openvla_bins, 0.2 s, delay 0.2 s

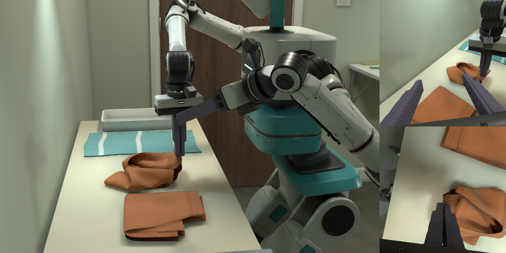R -30 72 1397, 1 95 30, -96 9 -25, 3. L 11 -30 1107, -70 29 65, 61 -24 76, 81. Base. Camera 1344, 0 -95 -30

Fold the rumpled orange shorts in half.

128 113 123 128 128 128 3 128 113 123 128 128 128 161 128 128 128
